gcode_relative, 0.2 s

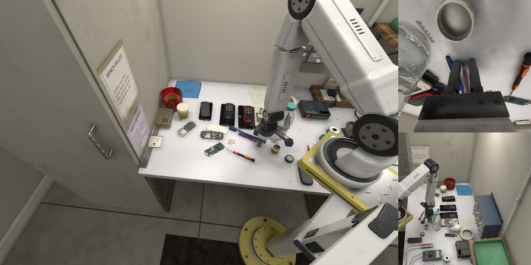R 356 -62 13, 1 -5 -100, -34 94 -5, 14. Camera 168 433 679, 48 -38 -79, -62 -78 0

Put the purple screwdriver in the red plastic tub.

G4 P0
